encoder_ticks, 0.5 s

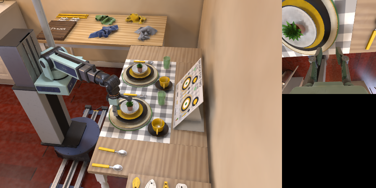R joints 30 95 43 43 0 -95 -27, 522 -269 127, 0 1 -100, -5 -100 -1, 40. Torso joints 599. Camera 855 -1214 1181, -13 72 -68, 99 14 -4
2387,3127,43,43,2053,969,1743,40,599

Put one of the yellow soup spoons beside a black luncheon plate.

2519,3077,76,76,2048,1020,1624,40,599
